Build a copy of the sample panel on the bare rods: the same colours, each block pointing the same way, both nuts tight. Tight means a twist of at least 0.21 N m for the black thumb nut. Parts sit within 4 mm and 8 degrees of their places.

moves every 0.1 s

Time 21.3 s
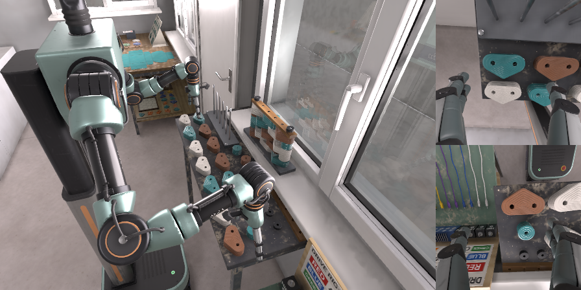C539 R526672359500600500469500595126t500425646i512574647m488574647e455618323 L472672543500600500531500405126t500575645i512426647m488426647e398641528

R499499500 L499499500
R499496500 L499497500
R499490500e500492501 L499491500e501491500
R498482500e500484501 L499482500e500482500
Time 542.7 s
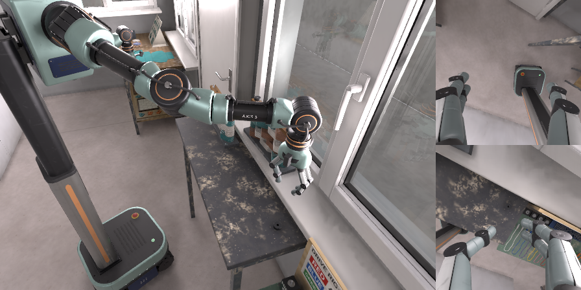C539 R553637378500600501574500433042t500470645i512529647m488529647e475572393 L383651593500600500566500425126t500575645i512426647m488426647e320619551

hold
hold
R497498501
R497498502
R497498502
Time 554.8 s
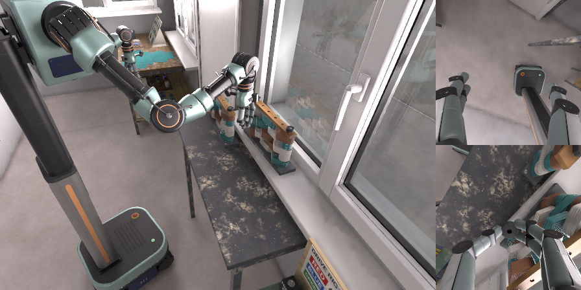C539 R529637459507600502542495590019t500482645i512517646m488518647e463602412 L383651593500600500566500425126t500575645i512426647m488426647e320619551

R490498529499480499500
R491498529499481498500
R491499529498481498500
R492498529498481499500
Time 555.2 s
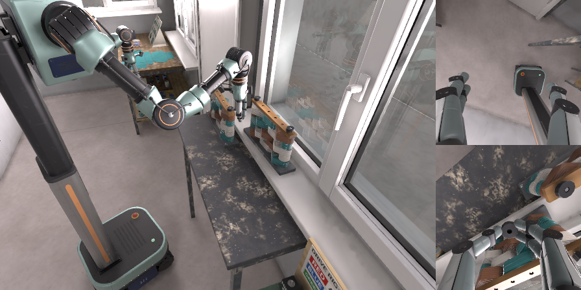C539 R525637472509600502515496599019t500482645i512517646m488518647e461606424 L382651593500600500566500425126t500575645i512426647m488426647e320619551

R492498529499480499500
R491498529499480499500
R490499528498481499500
R490498529498481499500
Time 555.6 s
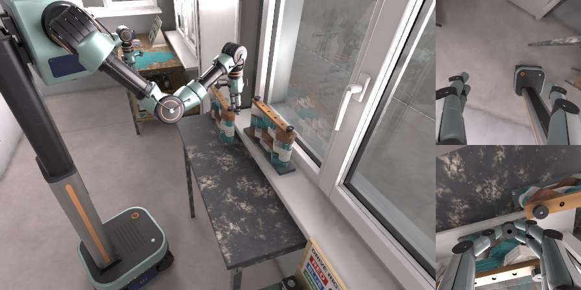C539 R522637483509600503489498599019t500482645i512517646m488518647e458608437 L382651593500600500566500425126t500575645i512426647m488426647e320619551

R489499530498481500500
R489498529498480500500
R490498528499480499500
R490497528499481499500
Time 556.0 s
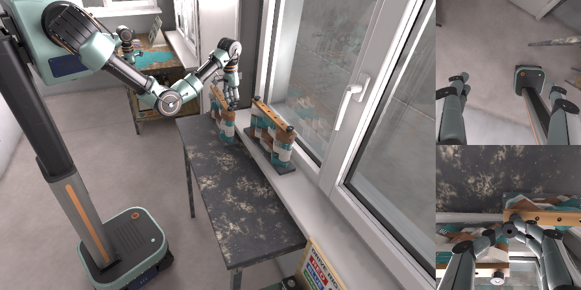C539 R518636498509600503458501591019t500482645i512517646m488518647e455608449 L382651593500600500566500425126t500575645i512426647m488426647e320619551

R490497528498481500500
R490497529498481500500
R491497528498481500500
R491496528499480500500
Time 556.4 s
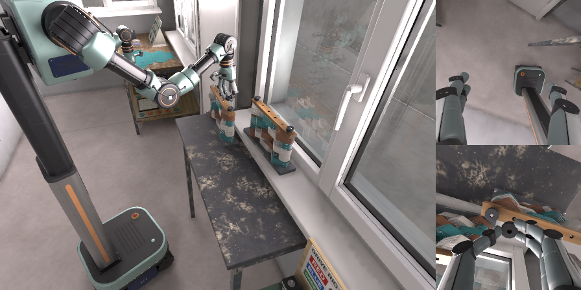C539 R514636510508600502434504575019t500482645i512517646m488518647e452606461 L382651593500600500566500425126t500575645i512426647m488426647e320619551

R490496528499480500500
R490496527499481500500
R490496527498481500500
R491495527498481501500
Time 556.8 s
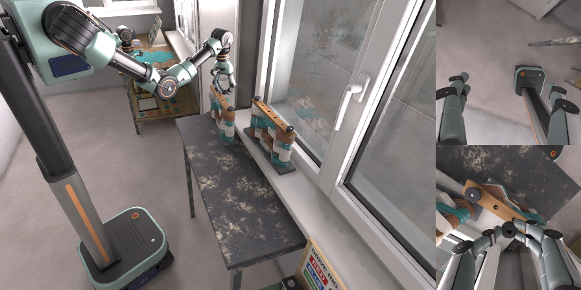C539 R510634522507600502416505553019t500482645i512517646m488518647e449601470 L382651593500600500566500425126t500575645i512426647m488426647e320619551

R490495528499480501500
R490494528499480501500 L500499499
R489493527499481501500
R489492526499481501500
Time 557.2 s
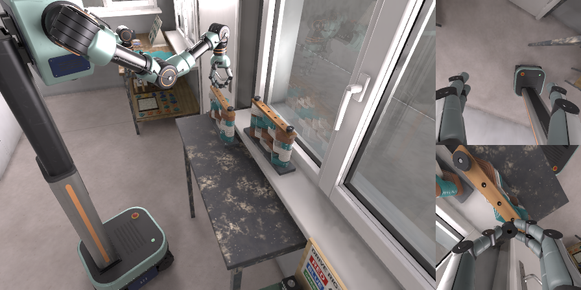C539 R506632534505600501404504527019t500482645i512517646m488518647e448595479 L382651593500600500566500425126t500575645i512426647m488426647e320619551

R489492527500481501500
R489492527500481501500
R489492528499480501500
R489492528499480501500
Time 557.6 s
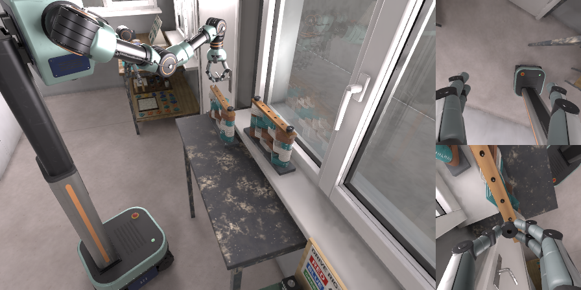C539 R501630547502600501400503499019t500482645i512517646m488518647e448586486 L382651593500600500566500425126t500575645i512426647m488426647e320619551

R490491526500481501500
R491492522500484501500
R493493518500487501500
R495494513500490501500
